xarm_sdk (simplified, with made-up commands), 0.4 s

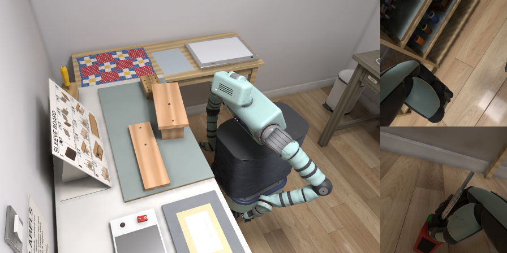R 163 -394 153, 39 -23 -89, -56 -83 -3, 24, tips 13 20 104, 20 55 105, 5 58 105. L 264 320 338, -28 12 -95, -88 38 30, 0, tips 18 -37 68, 15 -39 104, 5 -37 62. Base. Camera 1023 821 1867, -38 -60 -70, -87 50 5
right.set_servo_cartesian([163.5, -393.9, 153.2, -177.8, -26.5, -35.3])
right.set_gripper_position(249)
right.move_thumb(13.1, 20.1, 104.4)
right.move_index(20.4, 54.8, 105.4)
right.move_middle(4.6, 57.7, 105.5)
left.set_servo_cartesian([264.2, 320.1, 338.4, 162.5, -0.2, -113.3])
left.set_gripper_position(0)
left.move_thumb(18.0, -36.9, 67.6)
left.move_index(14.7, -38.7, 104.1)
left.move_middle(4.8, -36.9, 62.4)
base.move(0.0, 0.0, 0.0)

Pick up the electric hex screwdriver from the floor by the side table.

right.set_servo_cartesian([163.4, -393.9, 153.8, -177.8, -26.6, -35.3])
right.set_gripper_position(92)
right.move_thumb(14.1, 38.1, 99.4)
right.move_index(18.9, 46.3, 103.1)
right.move_middle(4.5, 48.7, 102.3)
left.set_servo_cartesian([264.3, 319.8, 338.6, 162.6, -0.3, -113.3])
left.move_thumb(18.0, -37.2, 67.7)
left.move_index(14.0, -39.7, 104.4)
left.move_middle(4.9, -36.9, 62.3)
base.move(-5.4, 39.6, -1.0)
